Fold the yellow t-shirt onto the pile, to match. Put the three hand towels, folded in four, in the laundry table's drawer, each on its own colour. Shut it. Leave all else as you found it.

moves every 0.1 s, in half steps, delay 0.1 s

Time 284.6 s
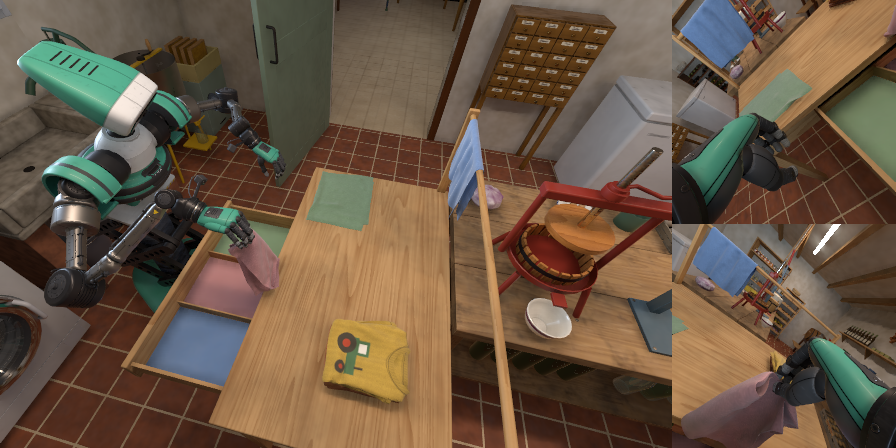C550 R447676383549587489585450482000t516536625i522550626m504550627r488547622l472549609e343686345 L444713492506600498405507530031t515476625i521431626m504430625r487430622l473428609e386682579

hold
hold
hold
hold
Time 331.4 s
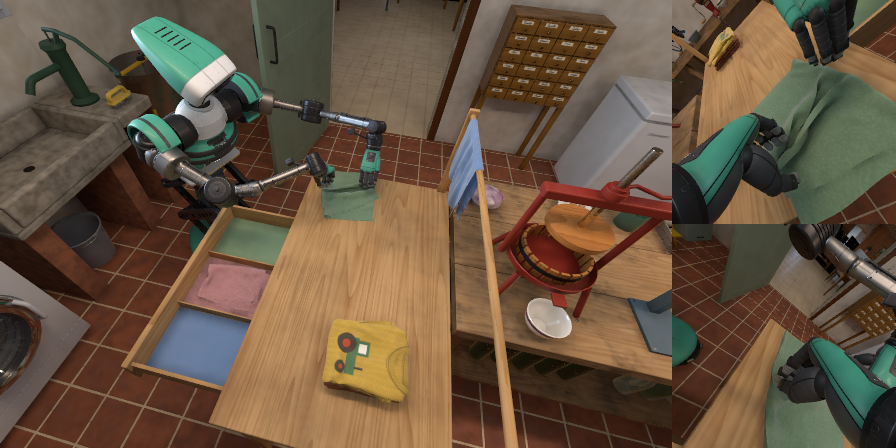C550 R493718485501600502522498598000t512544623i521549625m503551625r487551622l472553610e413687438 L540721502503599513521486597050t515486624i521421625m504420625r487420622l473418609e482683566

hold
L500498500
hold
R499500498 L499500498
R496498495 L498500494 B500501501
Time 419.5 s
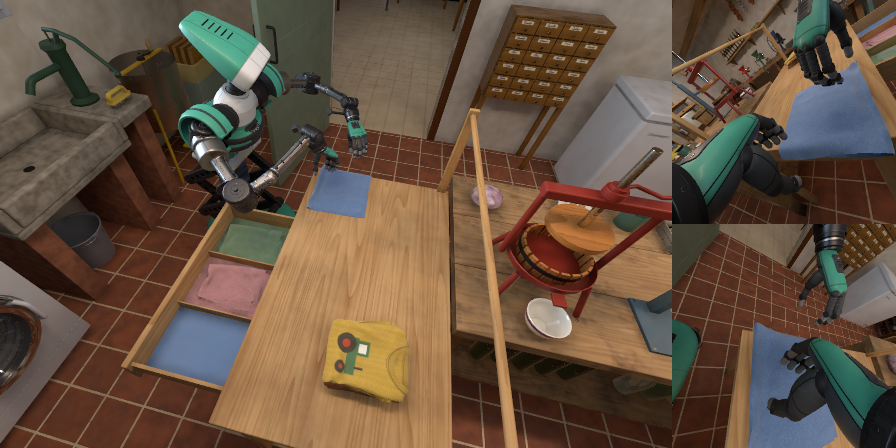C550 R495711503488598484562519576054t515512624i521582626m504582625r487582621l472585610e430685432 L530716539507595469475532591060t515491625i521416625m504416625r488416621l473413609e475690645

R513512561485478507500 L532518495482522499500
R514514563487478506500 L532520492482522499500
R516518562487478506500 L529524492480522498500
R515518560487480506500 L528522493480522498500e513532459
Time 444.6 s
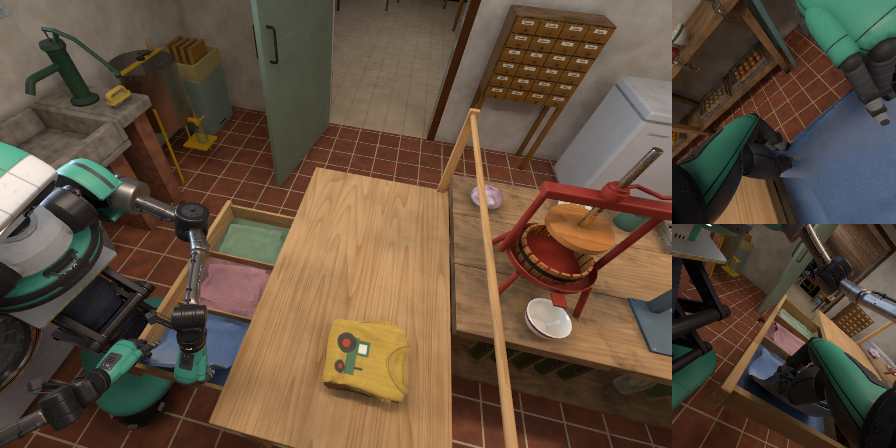C550 R377726315505597523520476595000t513540624i523550626m504554625r487548622l472590609e297691246 L419727310505597523521476595000t515462625i524451625m505451626r488453622l473451610e401683401

R492502473504500499500 L497500487503500498500e498488484
R493502475 L498500488
R494500479502500499500 L500500490503500500500
R495500484503500500500 L499502493503500500500
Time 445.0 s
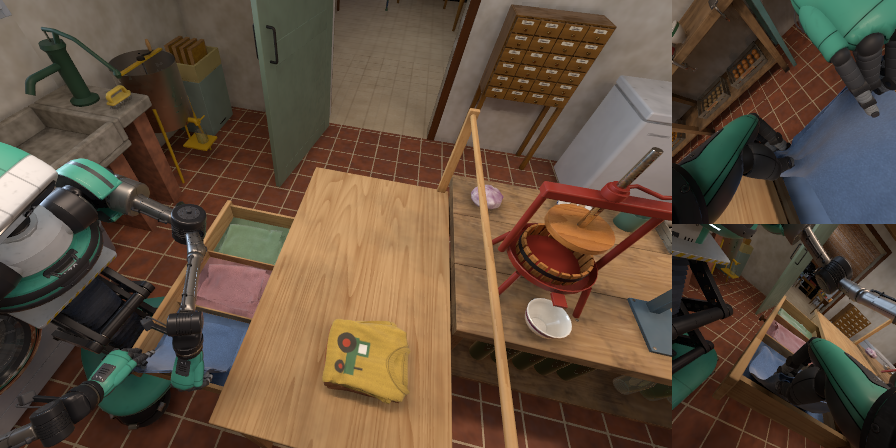C550 R375726310506597525520474594000t513540624i523550626m504554625r487549623l472590609e293690245 L418727307506597525520474594000t515462625i524450625m505451626r488453622l473451610e400681397

R497500490503500500500 L501500494
L502498499502500499500
R497500500
L501500502
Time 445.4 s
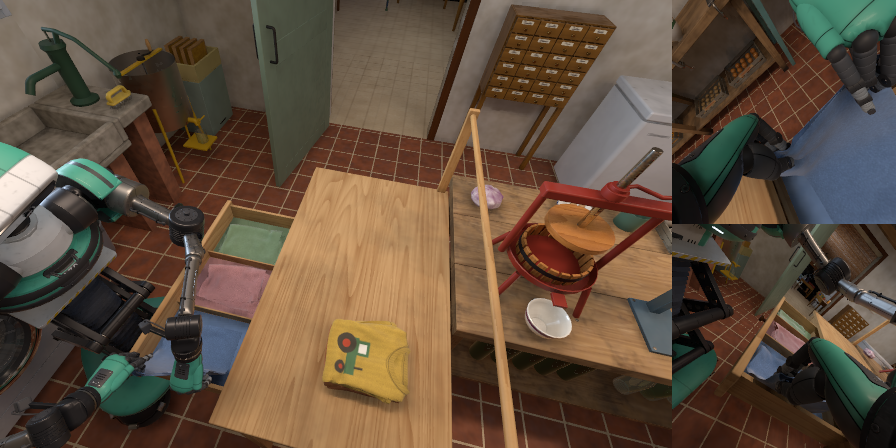C550 R375726308506596527520472594000t513540624i523550626m504554625r487549623l472590609e292689245 L418727306506596527520473594000t515462625i524450625m505451626r488453622l473451610e399681395

hold
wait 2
R504486517e509496498 L506486513
R509472534498500501500 L508472527497500500500
R512460547497500500500 L513458538
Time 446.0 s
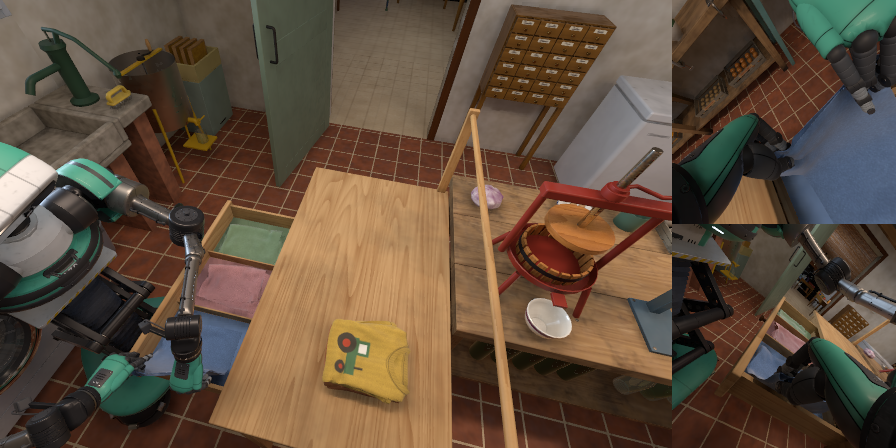C550 R375726308506596527520473594000t513540624i523550626m504554625r487549623l472590609e293689245 L418727306506596527520473594000t515462625i524450625m505451626r488453622l473451610e399680395

R514456556497500500500 L515452544
R515452560497500500500 L516446549497500500500
R516450564 L514446553
R513448564498500501500 L514448553498500501500
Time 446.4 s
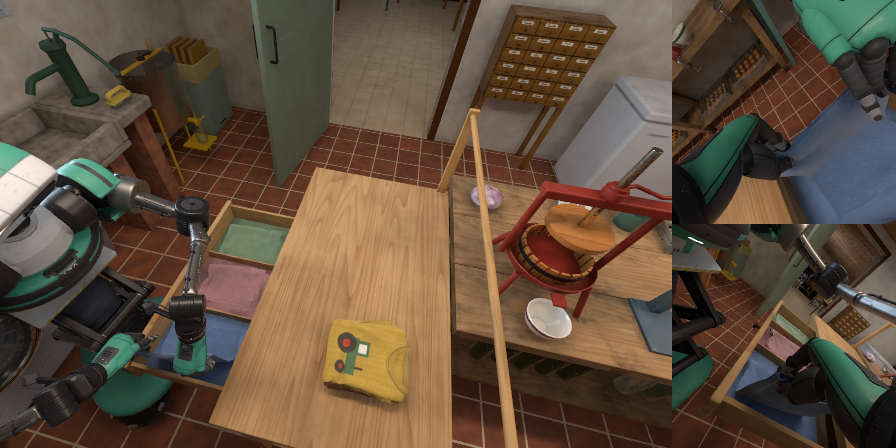C550 R378718317506597525520474595000t513540624i523550626m504554625r487549623l472590609e301690246 L421719313506597525520474594000t515462625i524451625m505451626r488453622l473451610e402678404

R510448564498500501500 L513448551498502501500
R510450561497502500500 L512448550
R512452557497502500500 L510450548498500501500e505480542
R512452557497500500500e563486518 L509452549e505480542
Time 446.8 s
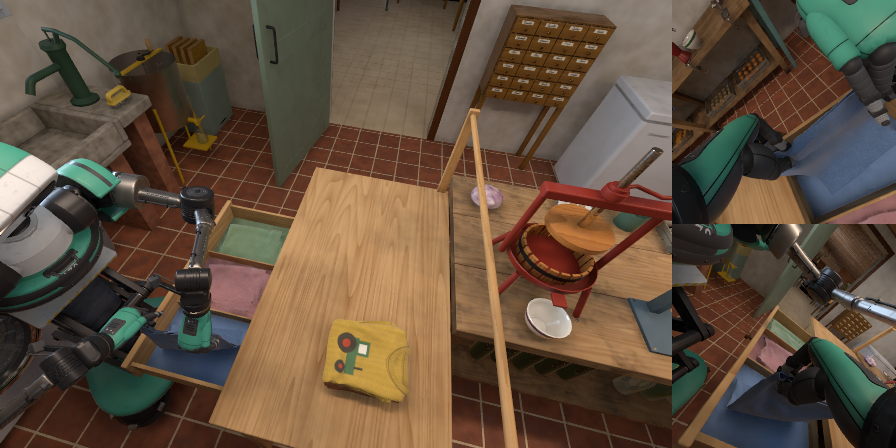C550 R381708330505597524520476595000t513540624i523550626m504554625r487548622l472590609e313692249 L423708324506597523521476595000t515462625i524451625m505451626r488453622l473451610e404675413

R512450560 L511452552498500501500e502482542
R512452557497500500500 L512454550
R511456552 L510456548498500501500
R510462548 L509464544498500501500
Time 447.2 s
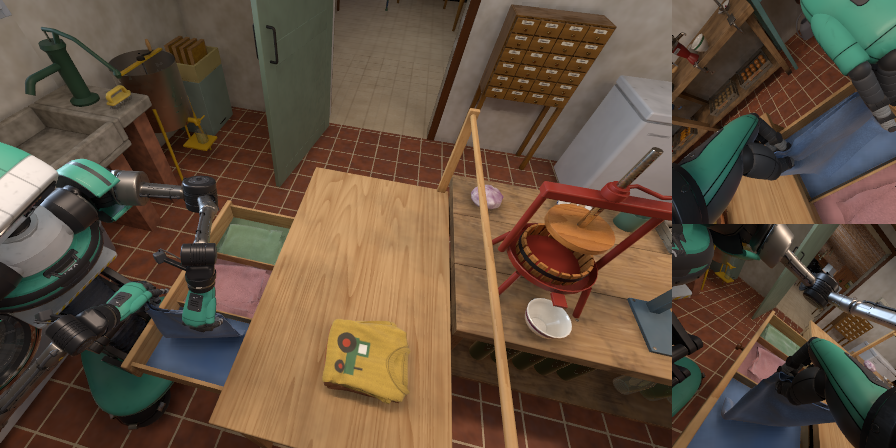C550 R384697343505598521520478595000t513540624i523550626m504554625r487548622l472590609e327689253 L426698335505597522521478595000t515462625i524451625m505451626r488453622l473451610e404672421

R507468543498500501500 L508470539498500501500
R507476538 L507480535
R507482535 L506484533
R507486531 L507488531
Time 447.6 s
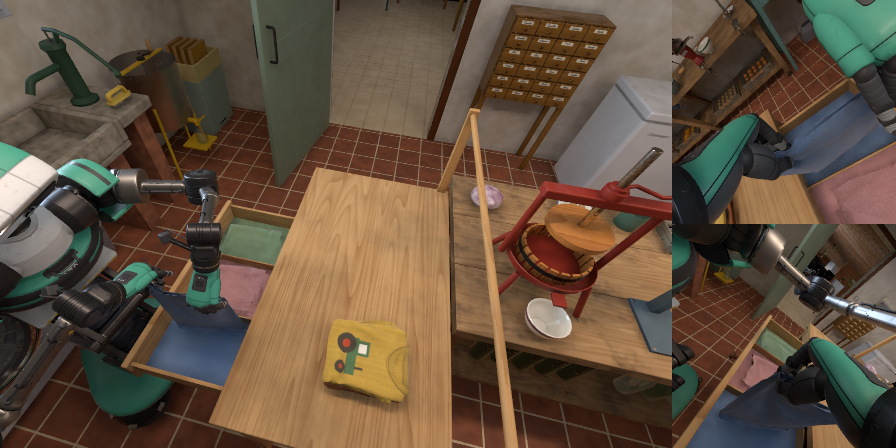C550 R385691352504598520520480596000t513540624i523550626m504554625r487548622l472590609e336686259 L428692343505598520521479596000t515462625i524451625m505451626r488453622l473451610e404670427

R504488527 L507490528
R505490522 L505492522
R504494515 L502496516
R499498506 L501500507
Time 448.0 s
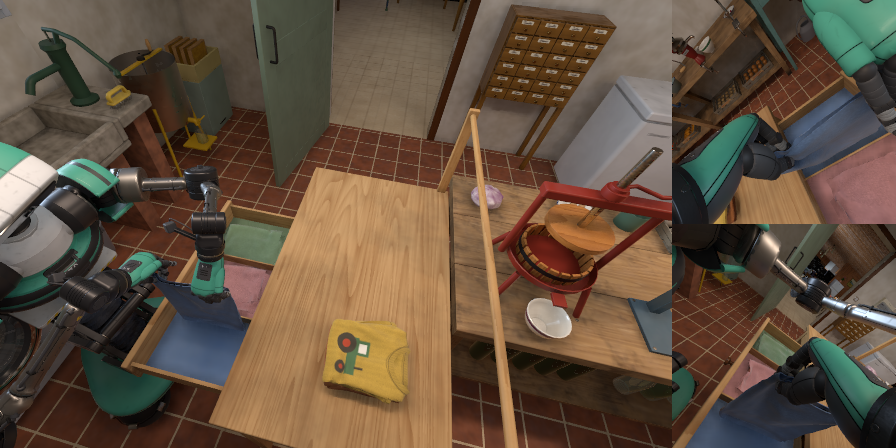C550 R387689358504598520520480596000t513540624i523550626m504554625r487548622l472590609e341684262 L429690349505598521521479596000t515462625i524451625m505451626r488453622l473451610e404670431

R497504500 L500504500
R498508494 L499508496
R499512493 L498512494
R498512491 L498514491
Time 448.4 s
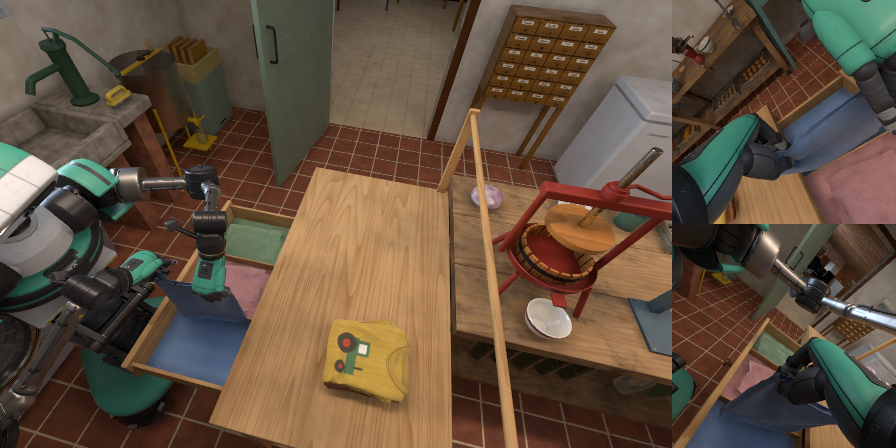C550 R387689358504598520520480596000t513540624i523550626m504554625r487548622l472590609e341685262 L429691349505598521521479596000t515462625i524451625m505451626r488453622l473451610e403671432

R495512491 L497512490
R496510488502500499500 L497512487
R495510484 L495510484
R495508478502500499500 L495508478502500499500
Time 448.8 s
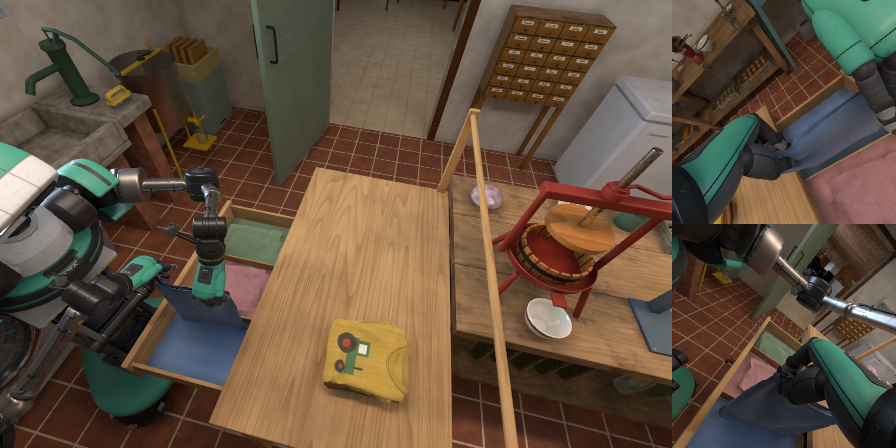C550 R386692356504598521520479596000t513540624i523550626m504554625r487548622l472590609e339686261 L428693347505598521521479595000t515462625i524451625m505451626r488453622l473451610e404672430

R493508475 L494508474
R493508472503500500500 L493508472503500500500e503492478
R493508469 L492508471503500500500
R493510469503500500500 L493508469502500499500
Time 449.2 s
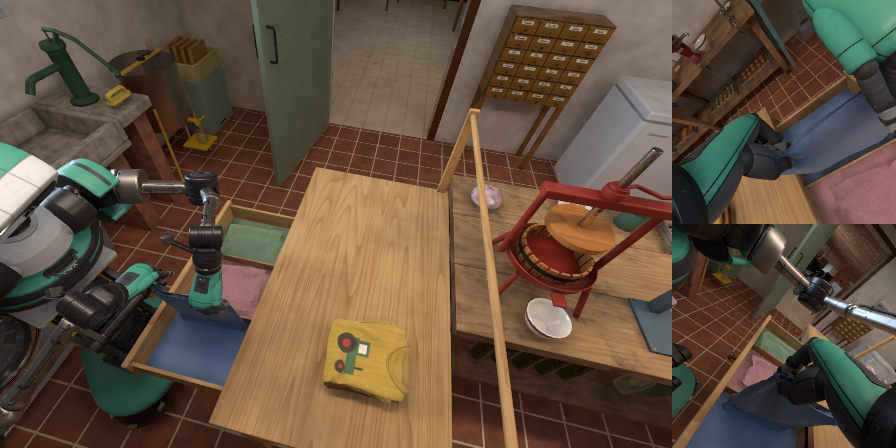C550 R385694351505597522520478595000t513540624i523550626m504554625r487548622l472590609e334688258 L427695342505597522521477595000t515462625i524451625m505451626r488453622l473451610e404672426

R492512468 L492512468502500499500
R492514468502500499500 L492514468502500499500
R491518466502500499500 L492518468
R490524465e458504480 L492524468502500499500
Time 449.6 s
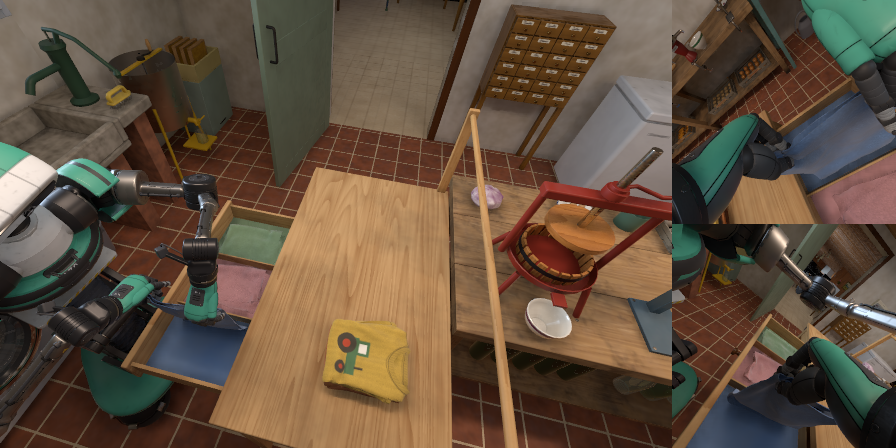C550 R384696345505597523520476595000t513540624i523550626m504554625r487548622l472590609e328690254 L426698336505597524520476595000t515462625i524451625m505451626r488453622l473451610e404671421

R491528463e458500480 L494528467502500499500
R493532462503500500500 L493528465
R492534461 L493530465502500499500
R492534461 L493532465
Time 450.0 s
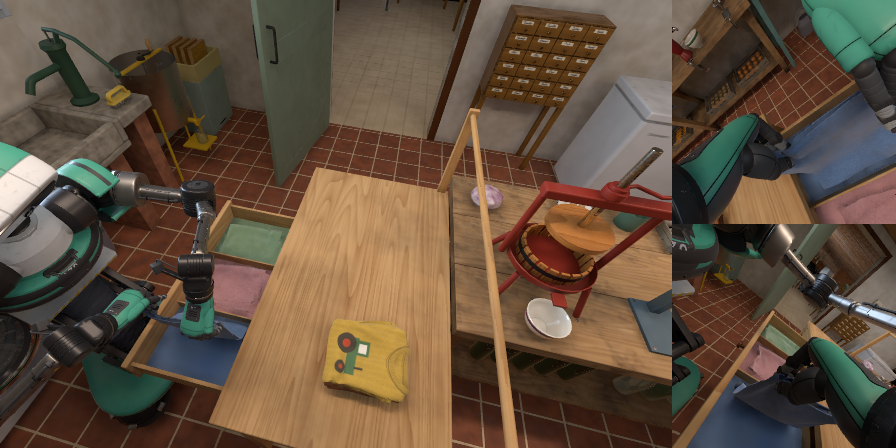C550 R382702337506597525520475595000t513540624i523550626m504554625r487548622l472590609e319691250 L424703329506597525521475595000t515462625i524451625m505451626r488453622l473451610e404673415

R489534460 L490534462
R489538458 L490538462
R488540453500500500500 L490540462
R488542450 L492542461
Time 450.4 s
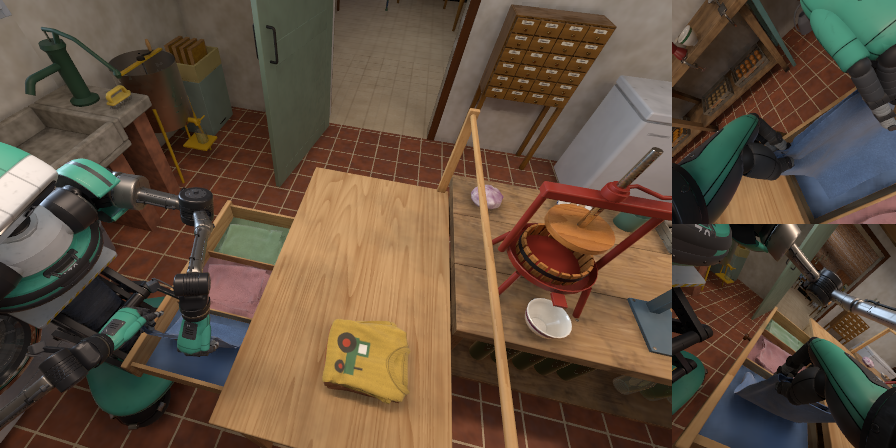C550 R380709329506597525520474594000t513540624i523550626m504554625r487548622l472590609e310692248 L423710321506597526520474594000t515462625i524451625m505451626r488453622l473451610e403675409

R488542450 L492542458
R490542452500500500500 L493540459502500499500
R488540456 L493540462
R489538460 L494536467
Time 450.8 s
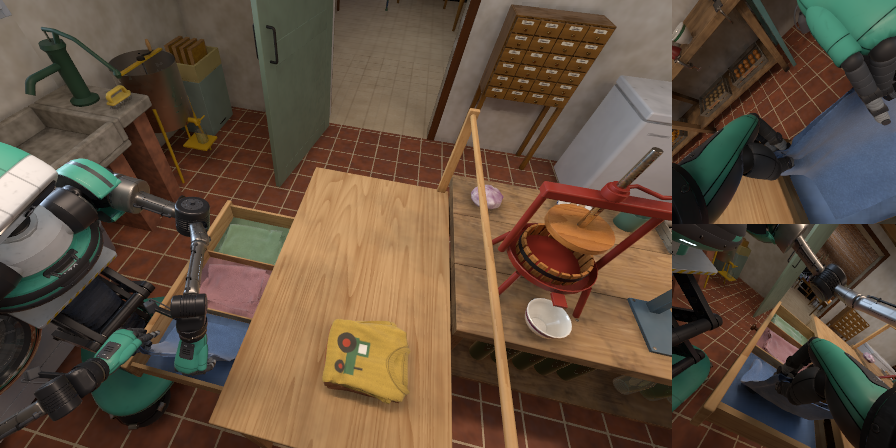C550 R379717320506596526520474594000t513540624i523550626m504554625r487548622l472590609e300691246 L421718314506596526520474594000t515462625i524451625m505451626r488453622l473451610e402679401

R493532465501500502500 L495532471e490504472
R493526472 L496524475e493500478
R494520479 L497518480
R496512488500500500500 L498512491
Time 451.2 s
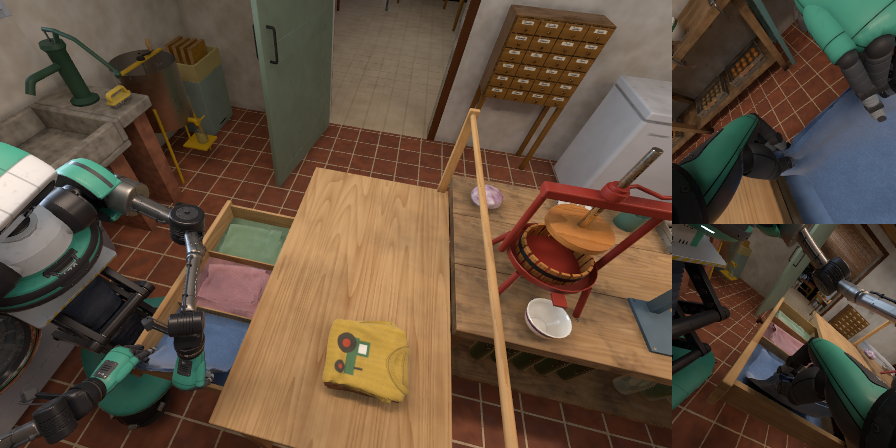C550 R377725311506596527520473594000t513540624i523550626m504554625r487549623l472590609e295690245 L420726307506596527520473594000t515462625i524451625m505451626r488453622l473451610e399680395

hold
hold
hold
R498504514491500502500 L500506510493502501500
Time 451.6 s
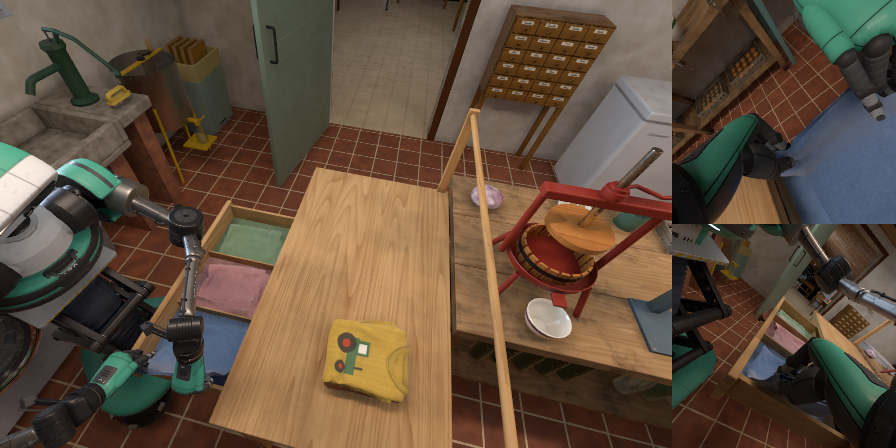C550 R376726310506596527520473594000t513540624i523550626m504554625r487549623l472590609e294690245 L419728305506596526520473594000t515462625i524451625m505451626r488453622l473451610e399680394

R498510530483500504500 L498514520484502502500
R501514543478500505500 L500518528478500505500
R503512549478500505500 L501514533478500505500
R506508549480500503500 L505510535479500506500
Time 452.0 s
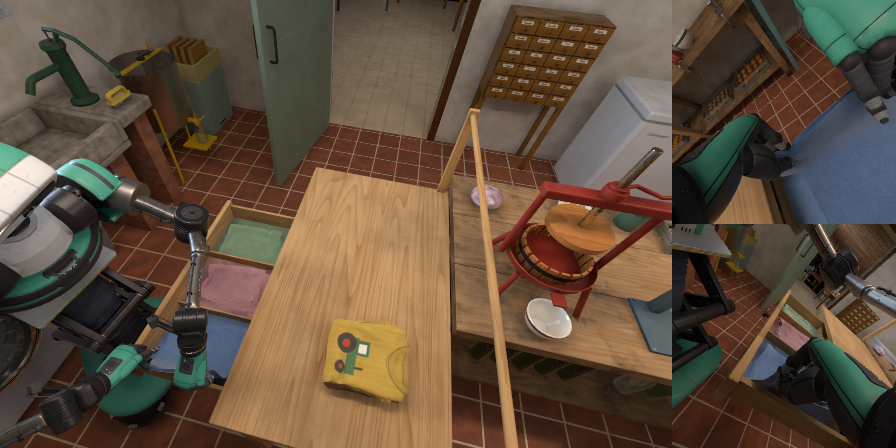C550 R376729314503598518520482596000t513540624i523550626m504554625r487549623l472590609e298692246 L419730308505598518521482596000t515462625i524451625m505451626r488453622l473451610e400685402

R507504548481502502500 L504506537481500505500
R509502549481500502500e557508513 L508504542483500504500
R510500551483500504500 L509502547483500504500
R510500551483500504500 L510502548481500505500
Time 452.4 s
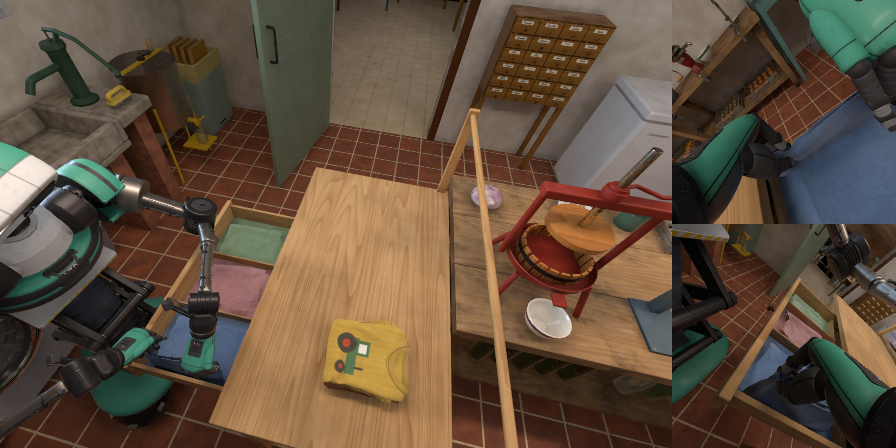C550 R377730322501600506521494598000t513540624i523550626m504554625r487548622l472590609e308695249 L420732314502600505521494598000t515462625i524451625m505451626r488453622l473451610e401690415

R510502551483500504500 L512504550484500505500
R510508551484500502500 L510510548485500504500
R510514548486500501500 L510514548485500504500
R509520547486500501500 L510522548485500504500e484516554
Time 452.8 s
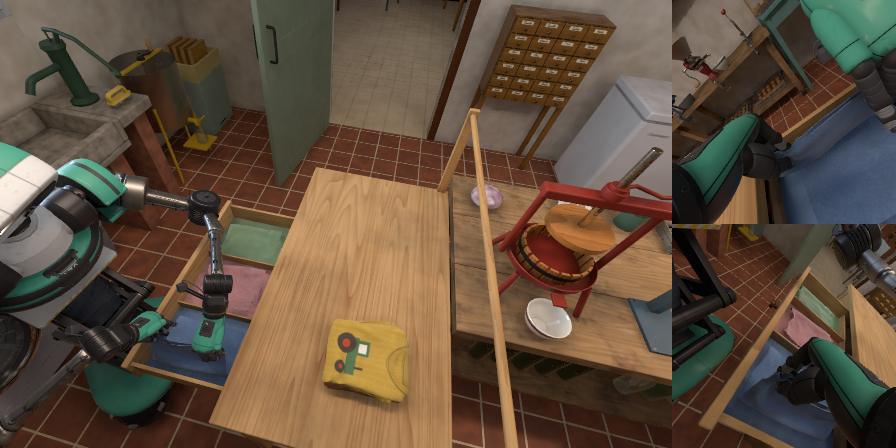C550 R380731332498600493520507598000t513540624i523550626m504554625r487548622l472590609e322697254 L422733323499600493521507598000t515462625i524451625m505451626r488453622l473451610e399695428

R509524547486500501500 L511526545485500504500
R508530545485500504500 L509532544485500504500
R507534541487500503500 L508532539487500503500
R506534533491500502500 L508534532491500502500
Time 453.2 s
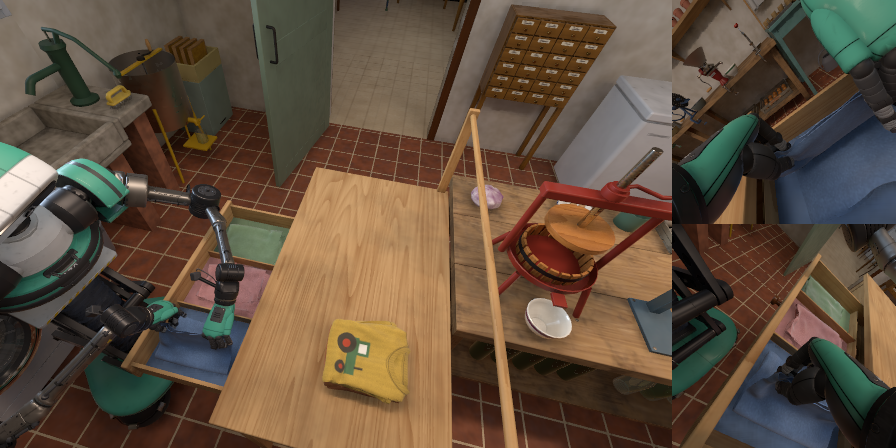C550 R382737342496598481520519596000t513540624i523550626m504554625r487548622l472590609e332700262 L424738333497598481521519596000t515462625i524451625m505451626r488453622l473451610e395699438

R505536529494500499500 L506534526494500502500
R504540525497500500500 L505538522496500501500
R504542525497500500500 L505540522
R505542522497500500500 L505540522497502500500
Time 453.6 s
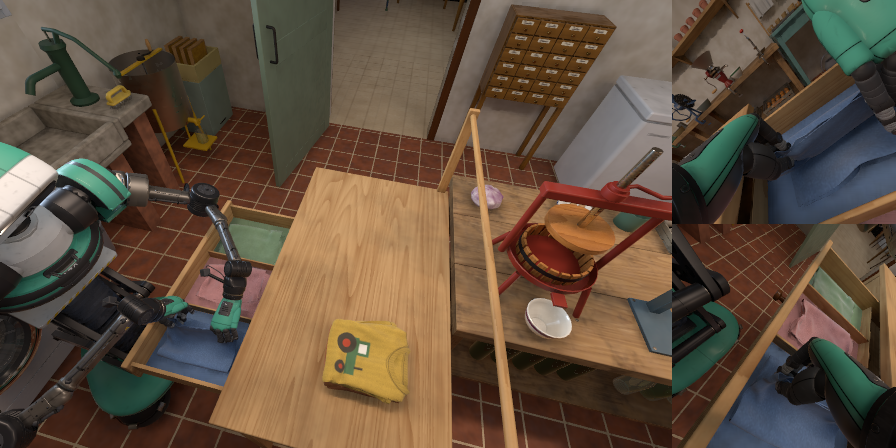C550 R383744348495597476520525595000t513540624i523550626m504554625r487548622l472590609e337703268 L425745339495597476520524595000t515462625i524451625m505451626r488453622l473451610e391703443

R503540520496500501500 L503536520496500501500
R502534516 L502530516496500501500
R501524514497500500500 L502522512
R501512507 L502512506498500501500
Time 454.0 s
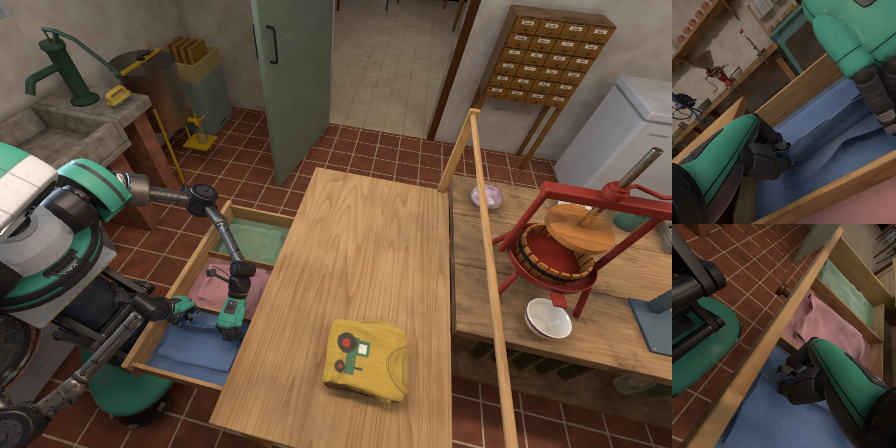C550 R384752352494596473520527594000t513540624i523550626m504554625r487548622l472590609e339706272 L426753343495596474520527594000t515462625i524451625m505451626r488453622l473451610e389706445

hold
hold
hold
hold
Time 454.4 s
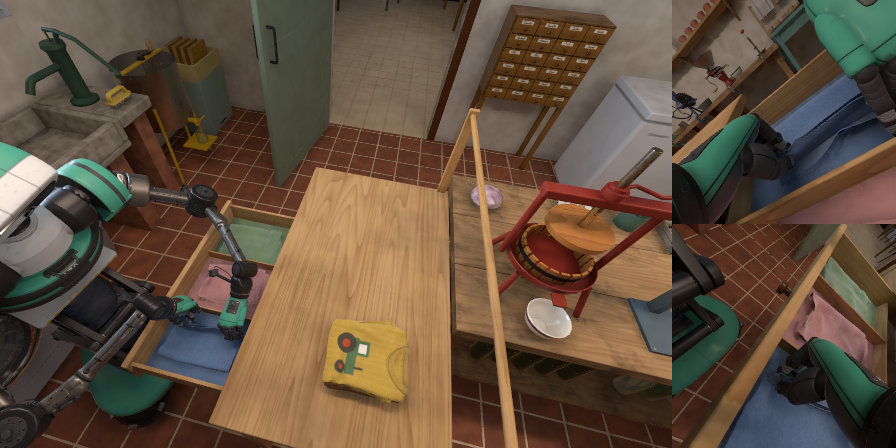C550 R384754353494596473520528594000t513540624i523550626m504554625r487548622l472590609e339706273 L426755344494596473520528594000t515462625i524451625m505451626r488453622l473451610e388706445

R499500496506500498500l500499500 L498498497504500499500m500506497
R498498494512500496500t503510496i498494497m500501499r500504500l500496501 L498498494509500498500t501487495i497506498m500501498r499495500l499495500
R497496493515500496500t502497499i499507500m500507500r500510500l501489502 L498498494509500498500t500501498i498492501m499490500r500491500l498489501
R498494494516500498500t502489500i499513500m500511500r500517500l500482500 L499496496510500497500t500510499i498485500m500485499r499479502l499483501
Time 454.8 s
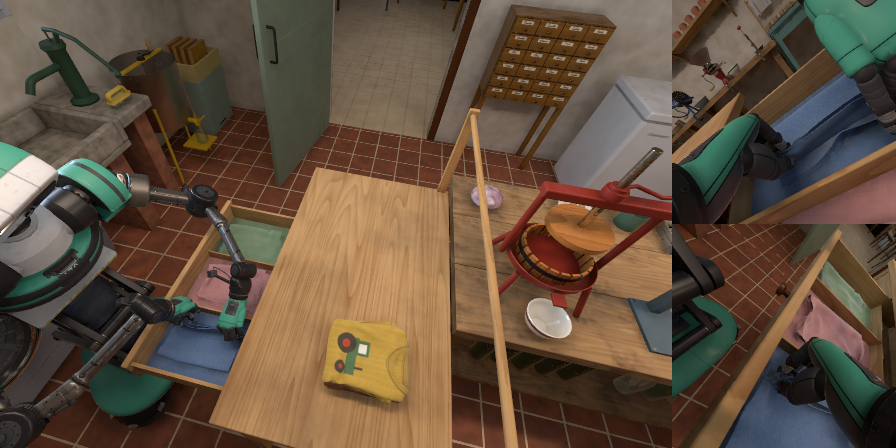C550 R384754353495597476520524595000t513540624i523550626m504554625r487548622l472588609e337707271 L426754343495597476520525595000t515462625i524450626m504451626r488452622l472450610e389706445

R499492498516500498500t502486501i499515500m500511501r500512500l501484499 L499492498513500497500t501512500i499483500m500488499r500485501l500487500
R501488502517500496500i499512500m500506501r500508499l500491499 L498486501517500496500i499487499m500490500r500490499l501493499e518476493
R502482506519500498500t500495501i499506500r500505500l500497499 L499482506519500495500t500504500i499494499l501495499e518472493
R502478509520500497500t500499500i500501500l500499500 L502476509517500496500t500501500e516472495
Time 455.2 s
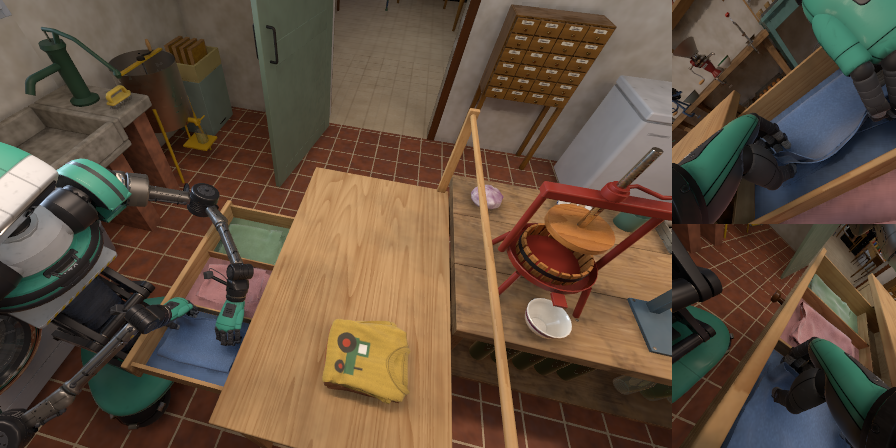C550 R384752352498599488521512597023t515528624i521565626m504566625r487563622l473570609e333708268 L426753343497599485521516597021t515472624i522435626m504436625r487434622l472434610e391703443

R503476513517500496500r500502500 L502476512516500498500
R505480516515500496500 L504478515513500497500
R508478519515500496500 L504478517510500497500
R508476514513502497500 L505474519509500498500m500501500
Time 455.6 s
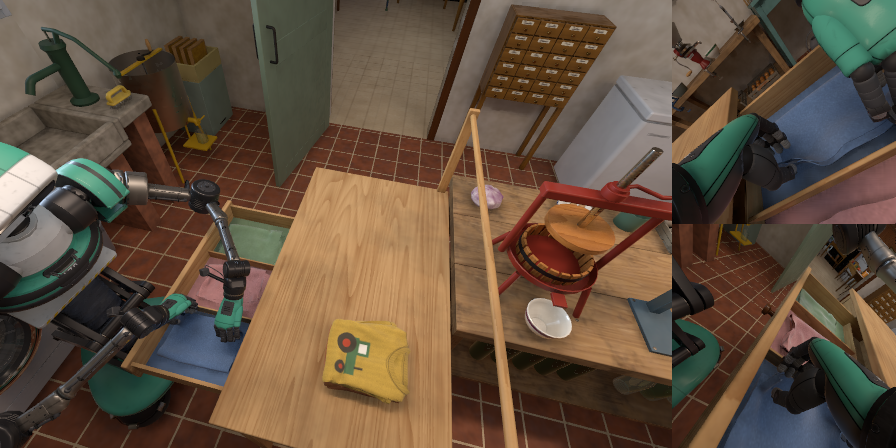C550 R385748356501600502521498598024t515527624i521566625m504566625r487567622l473569609e330709267 L427748346500600497521503598025t515473624i521434625m504433625r487433621l472431610e394698443

R505470506509508498500 L503468520506492501500
R504462499504516499500 L502460522503486500500
R503454495500520500500 L499454524500482500500
R504448492500520500500e506478485 L499448524500480500500
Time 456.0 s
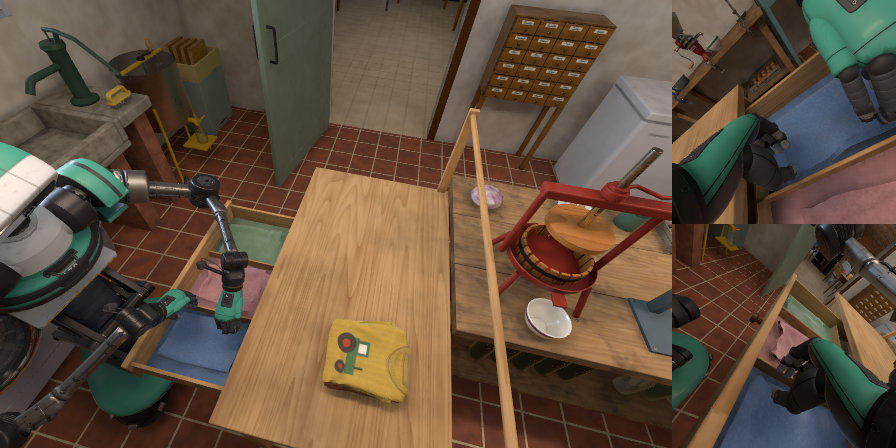C550 R387742357502600507526493596024t515527624i521566625m504566625r487567622l473569609e329708266 L427743350500600500516500599024t515473624i521434625m504434625r487433621l472431610e394695446

R504444489500520500500 L499444524500480500500
R503442488500518500500 L497442522500480500500
R503444488500518500500 L499444521500480500500
R504450489500520500500 L498450520500482500500
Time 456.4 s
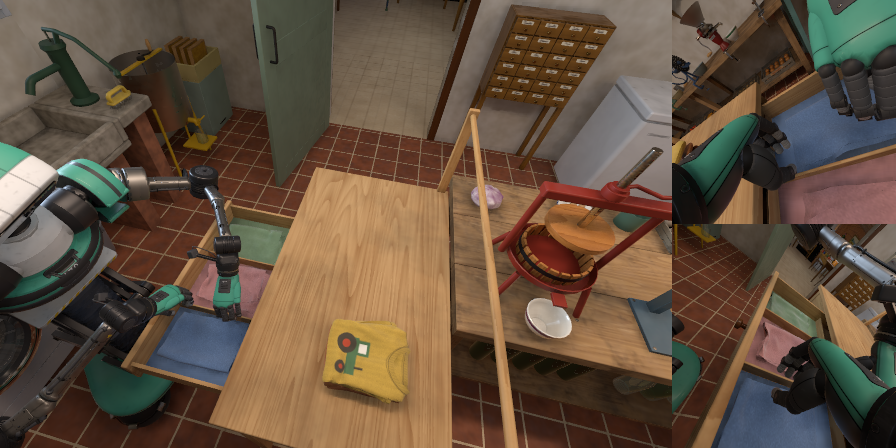C550 R387731355503600507539493592024t515527624i521566625m504566625r487567622l473569609e330704263 L427732355501600500502500600024t515473624i521434625m504434625r487433621l472431610e392690453

R503460490500520500500 L497458515500482500500
R502468493500518500500 L497468512500482500500
R500482497500512500500 L498484507500488500500
R500492500 L500494503
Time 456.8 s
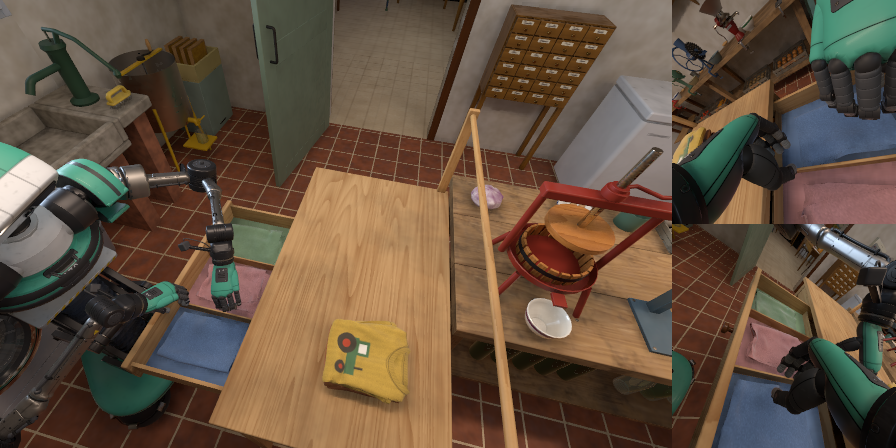C550 R388722353504600506552493585024t515527624i521566625m504566625r487567622l473569609e331701262 L427722358501600500487500599024t515473624i521434625m504434625r487433621l472431610e391687457

hold
hold
R503496490498506501500t500495500i500506500m500506500r500506500l500505500 L497498515494492499500t500495500i500504500m500505500r500504500l500506500
R505492481498514501500t500489500i500511500m500511500r500511500l500511500 L495498532488482497500e467484552
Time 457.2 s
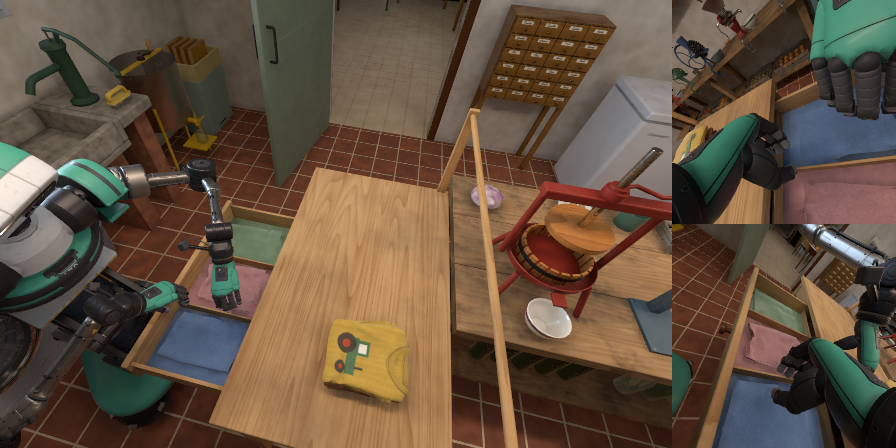C550 R388722353504600506553493584024t515527624i521566625m504566625r487567622l473569609e331701262 L427722359501600500486501599024t515473624i521434625m504434625r487433621l472431610e391687458

R506490475498518501500t500484500i500516500m500514500r500515500l501513500 L491496546485476494500i500504500m500505500r500504500l500506500
R506490472498518501500t500487500i500513500m500513500r500512500l500512500 L487496551485478494500t500496500i500505500m500505500r500505500l500506500
R505488468498516501500r500508500 L487496557485478494500t500496500m500505500l500506500
R507486467500516500500l500504500 L489496560485478494500t500496500i500505500m500505500r500505500l500506500
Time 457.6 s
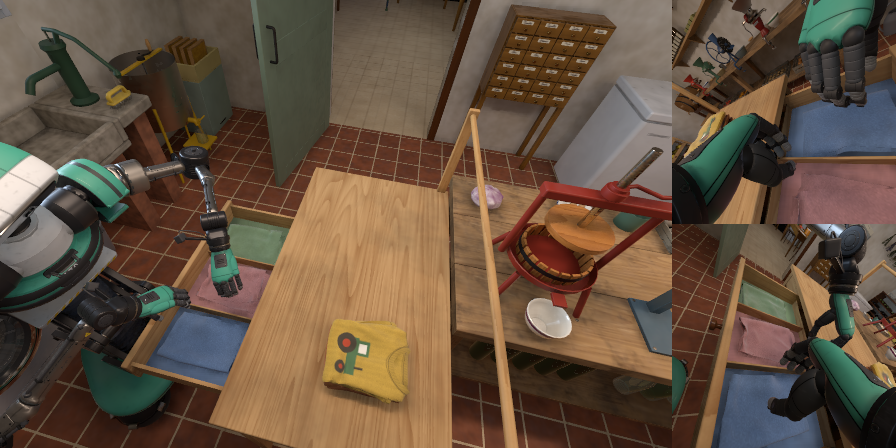C550 R389720348504600505563494577056t515512624i522583626m504582626r487582622l473584610e329700260 L425722368505599490471511595012t515467624i521439625m504441625r487439621l472439610e382683470

R508484463500518500500 L489496563485478494500t500496500i500505500m500505500r500505500l500506500
R508484463498518501500 L486498565485478494500t500496500i500505500m500505500r500505500l500505500
R509482460498518501500 L484498567485478494500t500496500i500505500m500505500r500505500
R508484458498516501500 L484498567485478494500t500496500i500505500r500505500
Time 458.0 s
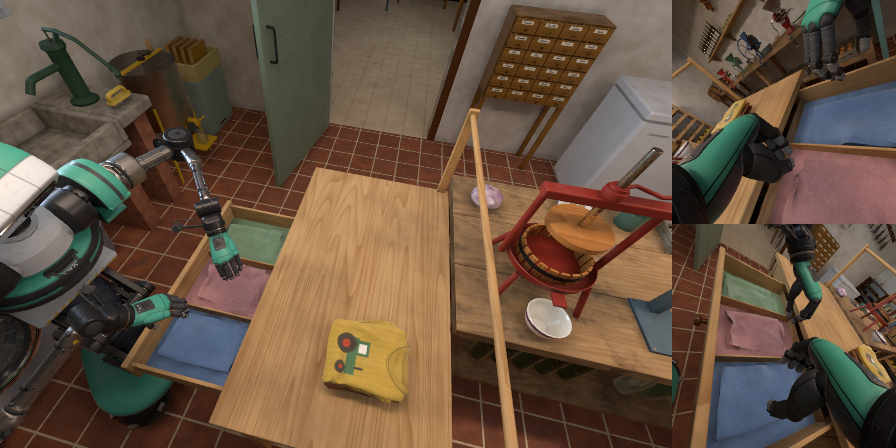C550 R391717341504600504571494570059t515510624i522584626m504584626r487585622l473587610e326698256 L423721379512598481459522589003t515463624i521444625m504446626r487444621l472446610e368673483

R509484457498516501500 L484500567485478494500t500496500
R509486457498518501500 L484502567485478494500t500498499i500502499
R509486457498518501500 L484502567484478490500t500492497i500505498m500502499
R508486458498518501500 L484504569482480484500t501486495i500508497m500504498
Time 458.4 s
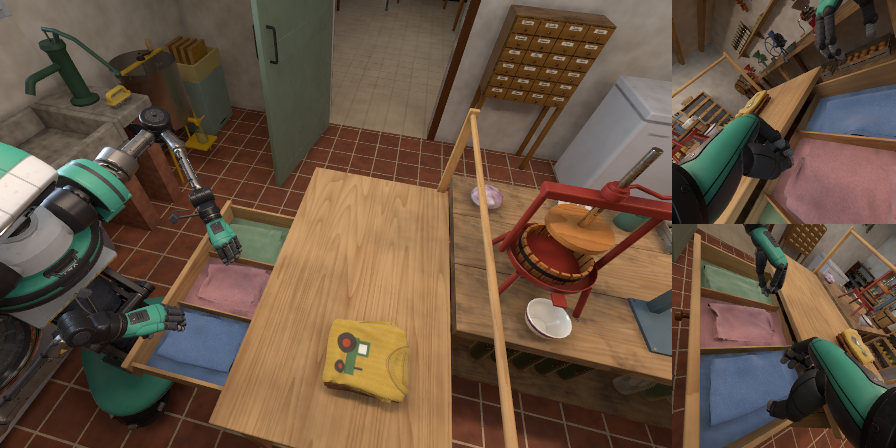C550 R393714332504600503579495561060t515510624i522584626m504584626r487585622l473587610e322695253 L420721392520594473447533578000t515460625i521448626m504450625r487449622l472447610e351659489

R507488461500516500500 L482506571481482482500t502483494i499510497m501504498
R508490463500516500500 L482510571481482482500i499510496
R508492465498518501500 L479512570481482482500
R508492465498518501500 L478514572479480481500
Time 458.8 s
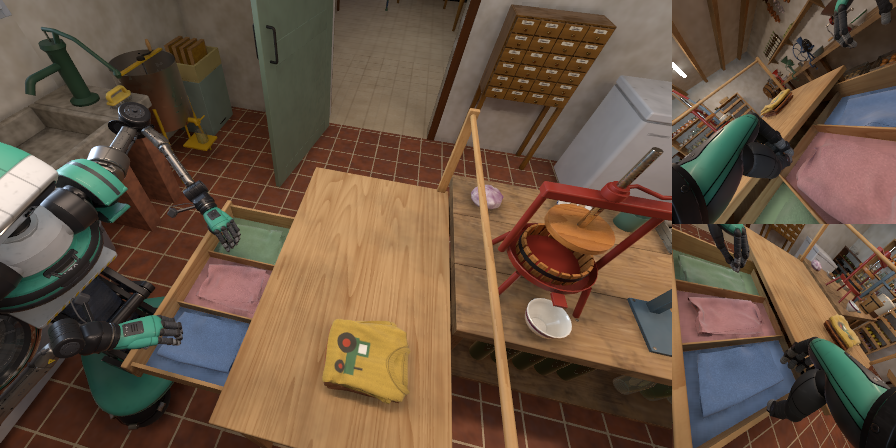C550 R395711323503600502587496549060t515510624i522584626m504584626r487585622l473587610e318693251 L417722408537585464442552563000t515456623i521448626m505451625r487449621l472447610e332657492

R505494468499516498500 L475514568482480481500t502486494
R505496468499514498500 L473514562482480481500
R505496468499514498500 L467512552482482481500
R506496469500514497500 L464512544482482481500
